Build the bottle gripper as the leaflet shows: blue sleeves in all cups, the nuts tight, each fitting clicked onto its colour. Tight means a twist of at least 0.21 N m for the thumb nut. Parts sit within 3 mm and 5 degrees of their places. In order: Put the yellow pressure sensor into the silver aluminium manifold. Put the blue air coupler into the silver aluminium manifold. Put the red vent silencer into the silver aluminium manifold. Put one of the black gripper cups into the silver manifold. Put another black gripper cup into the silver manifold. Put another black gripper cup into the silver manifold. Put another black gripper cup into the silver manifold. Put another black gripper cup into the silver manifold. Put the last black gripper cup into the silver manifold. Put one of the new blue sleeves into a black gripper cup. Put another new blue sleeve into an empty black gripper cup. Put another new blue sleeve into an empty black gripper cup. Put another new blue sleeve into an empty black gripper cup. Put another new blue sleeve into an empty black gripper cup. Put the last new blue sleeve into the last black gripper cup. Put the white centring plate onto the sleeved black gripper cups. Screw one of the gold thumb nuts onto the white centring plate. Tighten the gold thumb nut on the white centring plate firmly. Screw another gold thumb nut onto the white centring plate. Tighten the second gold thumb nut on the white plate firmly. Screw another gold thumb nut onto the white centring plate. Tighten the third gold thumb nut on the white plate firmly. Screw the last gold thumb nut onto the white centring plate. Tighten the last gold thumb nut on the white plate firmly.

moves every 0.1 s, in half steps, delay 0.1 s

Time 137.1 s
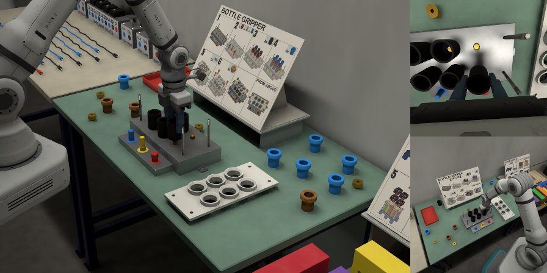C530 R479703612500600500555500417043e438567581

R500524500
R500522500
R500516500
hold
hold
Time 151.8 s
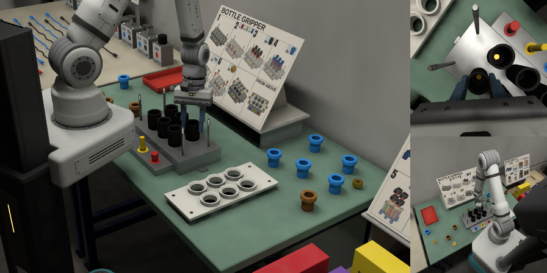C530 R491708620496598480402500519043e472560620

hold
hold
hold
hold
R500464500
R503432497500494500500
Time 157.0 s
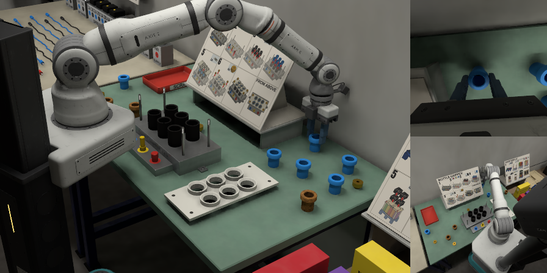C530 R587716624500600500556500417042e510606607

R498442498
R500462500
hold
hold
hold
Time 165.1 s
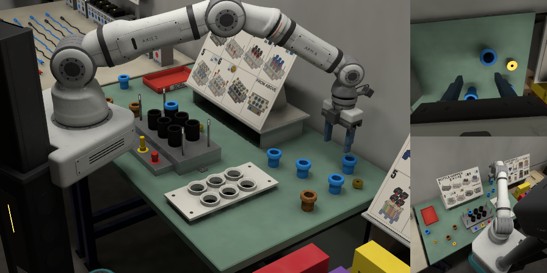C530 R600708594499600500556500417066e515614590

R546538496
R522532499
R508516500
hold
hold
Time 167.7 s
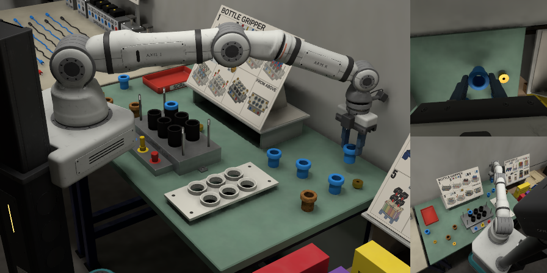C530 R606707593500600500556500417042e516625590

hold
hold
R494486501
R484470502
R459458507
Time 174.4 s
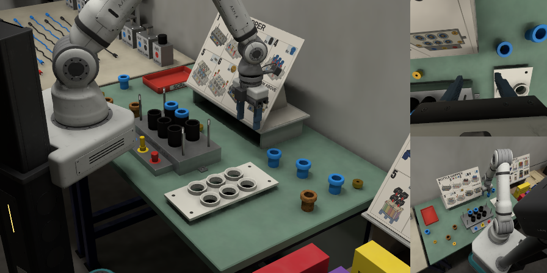C530 R538698609499600500556500417066e485564599

R599514439
R596514437
R596512433
R593512432
R592512428
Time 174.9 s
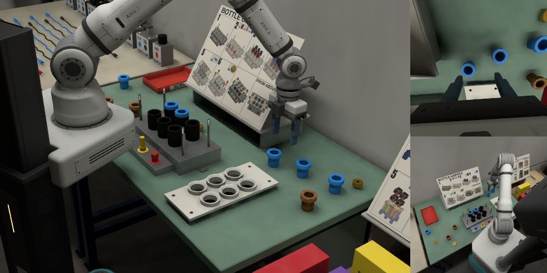C530 R562702593499600500556500417066e497576590

R590514426
R587516425
R586520425
R583530430
R574538438
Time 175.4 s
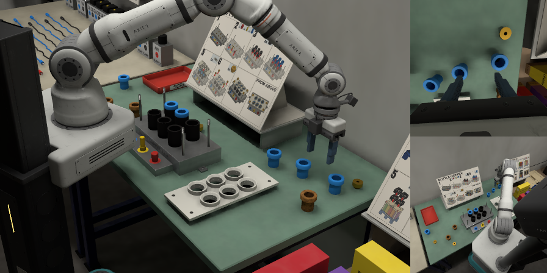C530 R585706574499600500556500417066e508595579

R552542457
R528536477
R509522494
hold
hold
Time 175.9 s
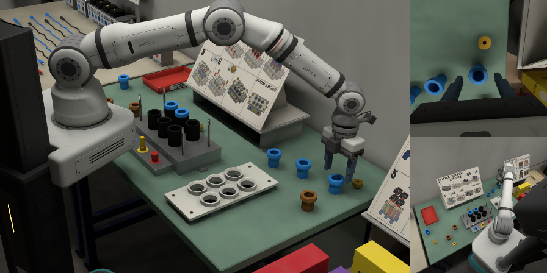C530 R592714568500600500556500417066e512607576

hold
R498510500500500500490
R496520501
R498526500
R500522500
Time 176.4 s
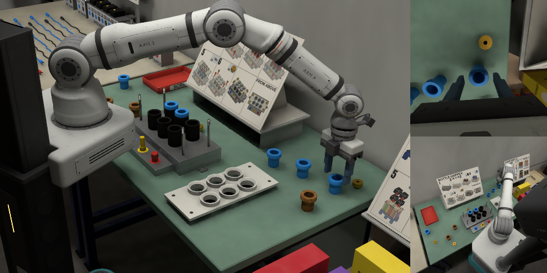C530 R591717568499600500556500417056e513609576

R500514500
hold
hold
R500500500500500500460
R500500500500500500460
R500500500500500500460
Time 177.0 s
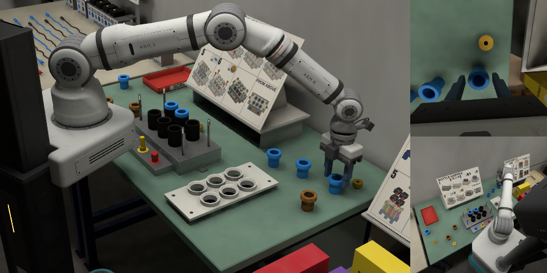C530 R592719568500600500556500417052e513610576

R500500500500500500460
R500498500500500500460
R500500500500500500490
R500496500500500500490
R500476500500500500490
R500452498
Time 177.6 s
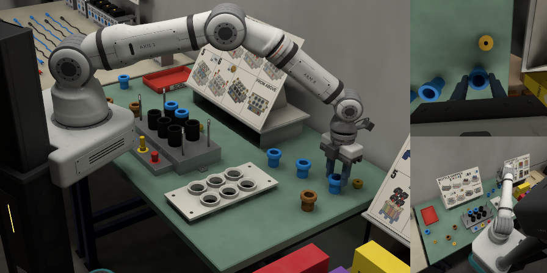C530 R592717568499600500556500417042e513609576

R498438498
R498440500
R500462500
R500484500
hold
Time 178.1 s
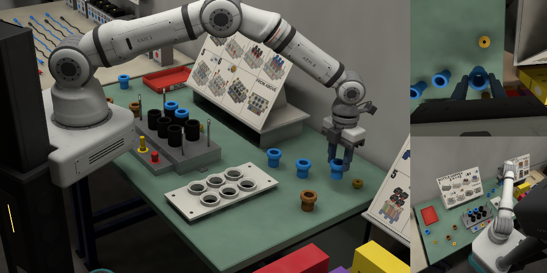C530 R591706568500600500556500417042e511602576

hold
R497486505
R489470513
R467458536
R445456558
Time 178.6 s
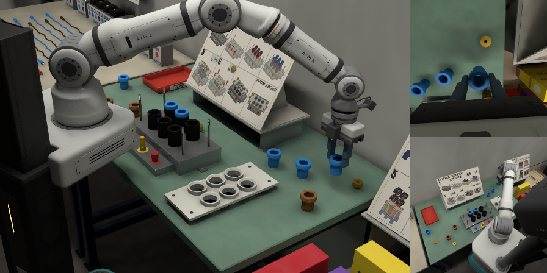C530 R589702571500600500556500417042e508596578

R431462575
R424470581
R421480584
R418482582
R415484579
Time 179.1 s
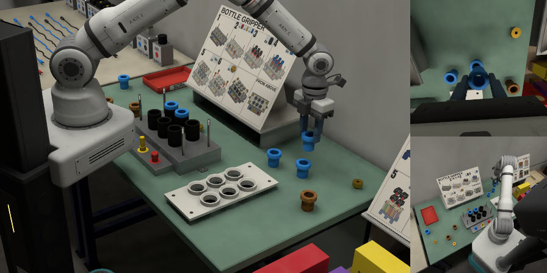C530 R570695591500600499556499417042e497577589

R412482573
R409482568
R404482565
R400482558
R397482552
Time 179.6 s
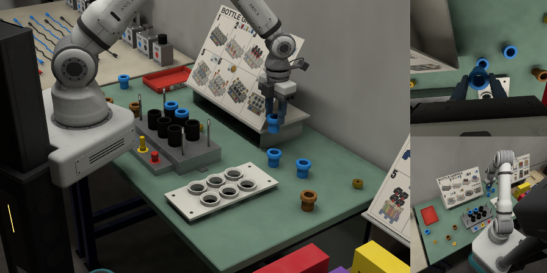C530 R546690608500600499556499417042e484563598

R395482542
R392484537
R388484530
R386484524
R387484518
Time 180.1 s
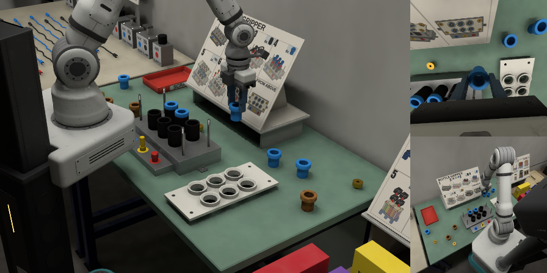C530 R518686617500600500556499417042e467551601

R387488516
R389500517
R399512515
R430524510
R464528504
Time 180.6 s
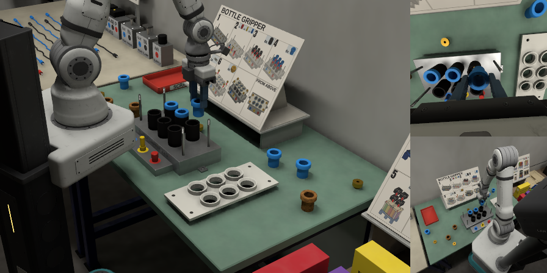C530 R493687621500600500556499417042e454545603

R488520503
hold
R498500500
hold
hold
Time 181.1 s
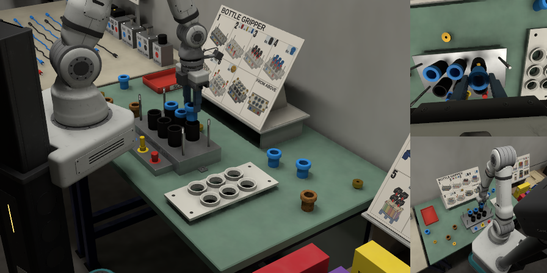C530 R491689621500600500556500417042e456546604

R502508500
R502518500
R502528500
R500534500
R500540500
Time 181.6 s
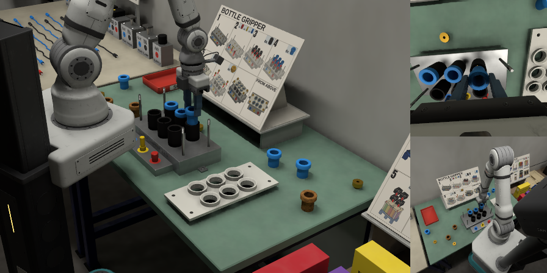C530 R491695621500600500556500417042e461549607

R500542500
R500534500
R500522500
hold
hold
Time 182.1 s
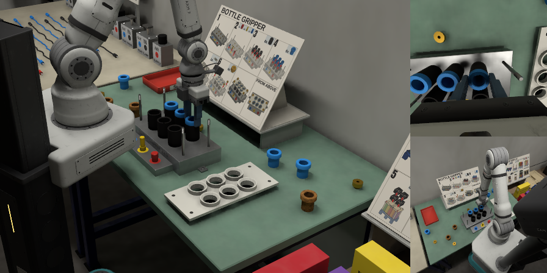C530 R491701621500600500556500417042e468553610

R500504500500500500514
R500504500500500500509
hold
R500502500
hold
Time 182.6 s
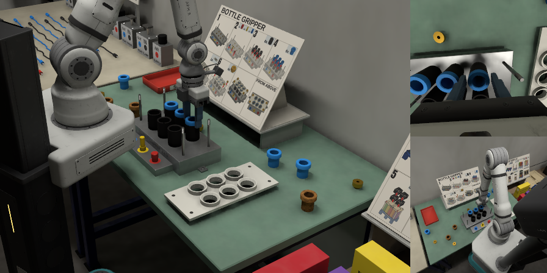C530 R491702621500600500556500417051e468554610

hold
hold
R500478500
R503454497
R519426492
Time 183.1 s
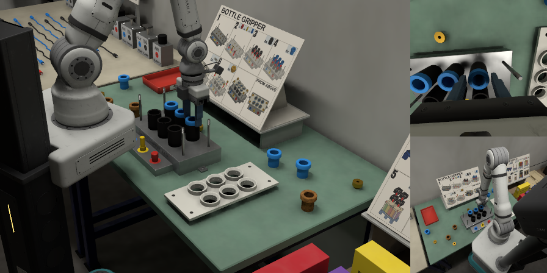C530 R492698621500600500556500417051e464551608

R541420482500500500515
R573442471
R595478460
R609510455
R611526454
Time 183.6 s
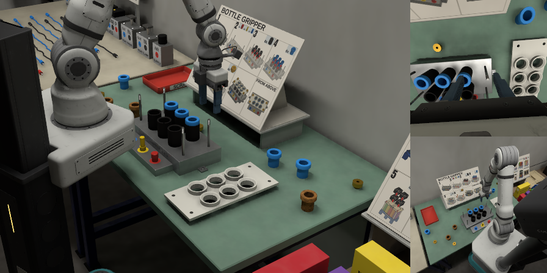C530 R510687613499600500556500417066e464549599

R607532455
R607534455
R609534455
R607534455
R607534455
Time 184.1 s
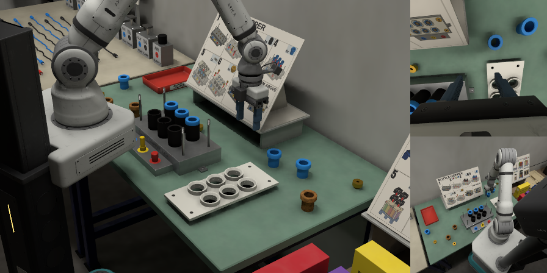C530 R537695602499600500556501417066e483561595

R607534455
R607536455
R605538456
R599546459
R588554464
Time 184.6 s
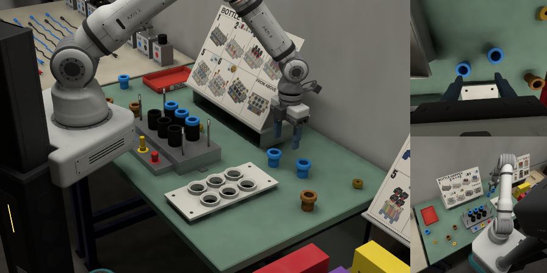C530 R564705591499600500556500417066e499579589

R558552476
R530542489
R510524498
hold
hold
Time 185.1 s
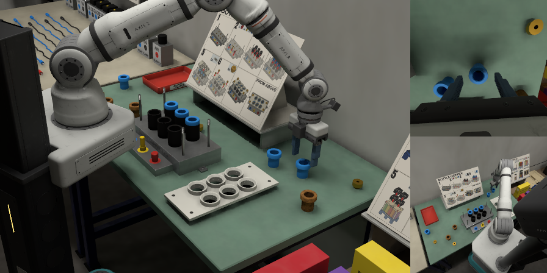C530 R572714588499600500556500417066e506590587

hold
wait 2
R500510500500500500490
R498518500
R498526500
R500522500
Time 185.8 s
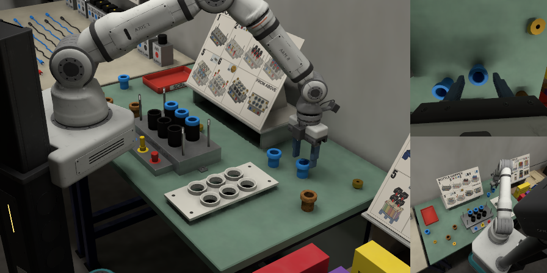C530 R572716588500600500556500417056e507591587

R500514500
hold
hold
R500500500500500500460
R500500500500500500460
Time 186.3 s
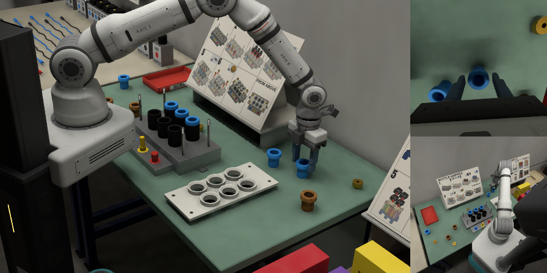C530 R572719588500600500556500417056e507593587

R500500500500500500460
R500498500500500500460
R500498500500500500490
R500500500500500500490
R500496500500500500490
R500476500
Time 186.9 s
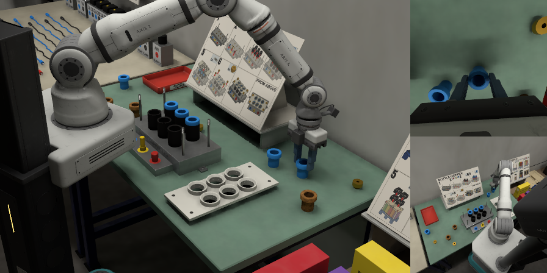C530 R572719588499600500556500417043e507593587

R500452500
R498438500
R498440500
R500462500
hold
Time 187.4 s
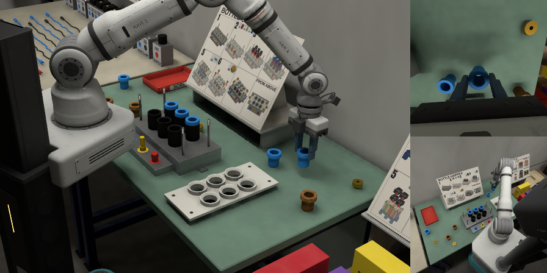C530 R572707588500600500556500417043e503585587

hold
hold
hold
R494482501
R485466507500496500500
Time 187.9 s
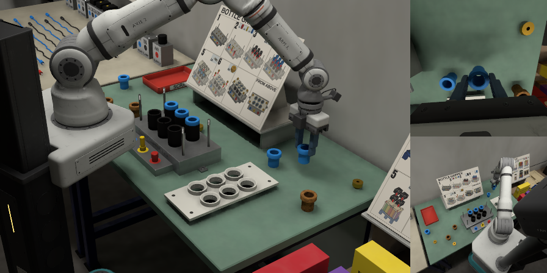C530 R572706588499600500556500417043e503584587

R457452520500490500500
R427448533500488500500
R405452542500486500500
R396462548500486500500
R396470555500484502500
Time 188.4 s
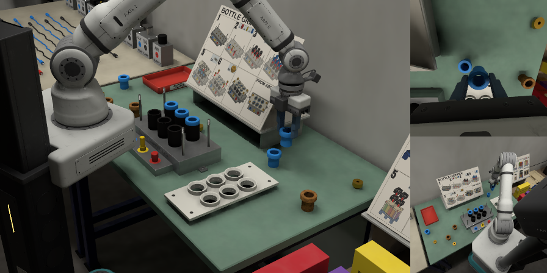C530 R554694596501600500564499423043e490567591

R401470561500484502500
R407470568500484502500
R413472577500486502500
R419472586500486502500
R426474591500486502500
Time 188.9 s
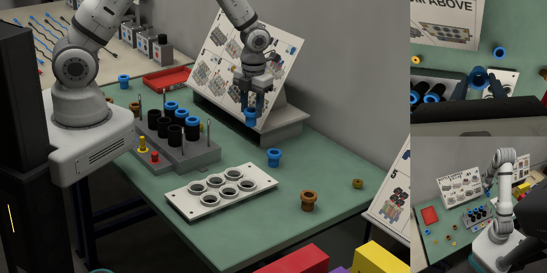C530 R530687614500600499574500432043e474555600

R431478594502486500500
R438488590502486500500
R454502568500488502500
R472514541500492502500
R489514517
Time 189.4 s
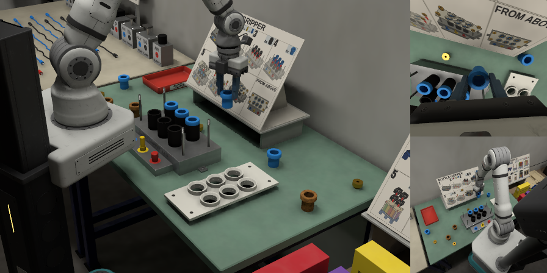C530 R517685633500600499581500441043e466552609

hold
hold
R500500500
hold
B499500498
B496500490
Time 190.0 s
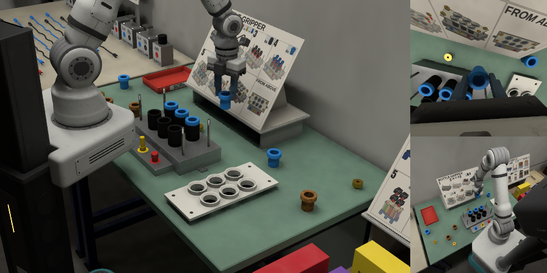C530 R516686633500600500581500441043e466552609

B491500478
B487500463
R499500496 B482500450
R502500498 B478500434
R502500498 B474500418
